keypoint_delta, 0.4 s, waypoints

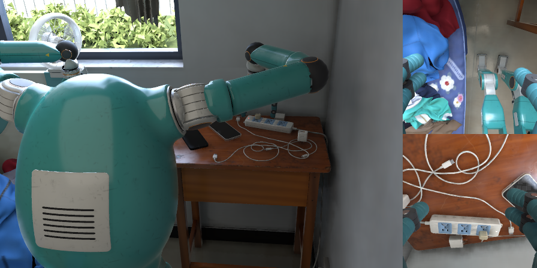R 166 695 1349, 4 99 12, -96 0 29, 86, tips 0 -55 146, 12 48 147, -12 48 147. L -467 667 1346, 0 100 0, 99 0 -13, 100, tips 0 59 146, 12 -58 147, -12 -58 147. Base. Camera 1585, -3 50 87, 100 5 0

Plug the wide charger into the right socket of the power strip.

R543514511493498508517498510t500502500i500495500m500495500 L459526477485500500514500498t500498501i500505500m500505500 B500500501
